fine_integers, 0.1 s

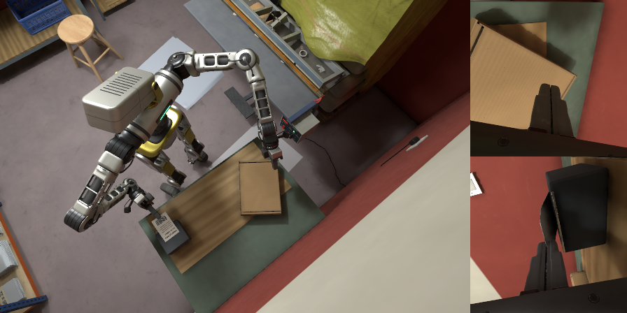R 230 -371 942, 97 -26 -4, -4 1 -100, 0. L 605 71 1024, 44 -36 -82, 63 -53 57, 0. Base. Camera 616 -339 2233, -15 29 -95, 88 47 0
23026,-37134,94239,-11001,14267,-13777,0,60468,7118,102426,23277,10919,3477,0,0,0,0

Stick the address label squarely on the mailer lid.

23114,-37087,95438,-10993,14259,-13782,0,60482,7109,102403,23278,10919,3478,494,0,1,-1
